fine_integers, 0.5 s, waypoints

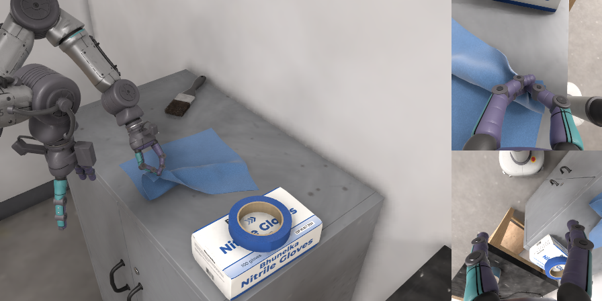R 274 28 218, 0 0 -100, 0 100 0, 83, tips 0 -50 96, 8 49 97, -8 49 97. L 328 270 62, 50 -43 -75, -66 -75 0, 0, tips 0 3 94, 8 4 94, -8 -4 95. Camera 533 -398 662, -8 78 -62, 99 10 1
27448,2755,21833,-11,31402,8,8320,0,-4983,9610,760,4899,9687,-760,4899,9687,32784,27008,6207,25544,-9579,9664,0,0,264,9370,760,374,9393,-760,-387,9543

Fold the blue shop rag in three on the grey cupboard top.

27446,2760,21832,-10,31398,4,8320,0,-4982,9610,760,4898,9687,-760,4898,9687,30914,27628,4004,23899,-9034,12015,0,0,-803,8715,760,979,9042,-760,559,9064
